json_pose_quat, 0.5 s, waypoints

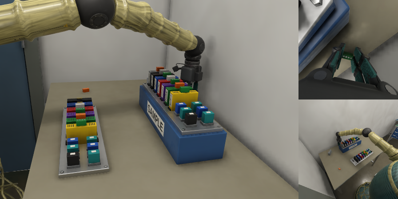R 983 16 38, 0 0 -100, 84 54 0, 29. Base. Camera 542 -950 435, 24 90 -37, 97 -24 5
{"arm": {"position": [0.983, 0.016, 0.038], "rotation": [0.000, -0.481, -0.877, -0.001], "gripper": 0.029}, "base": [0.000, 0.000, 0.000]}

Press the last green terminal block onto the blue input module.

{"arm": {"position": [0.983, 0.019, 0.118], "gripper": 0.000}}
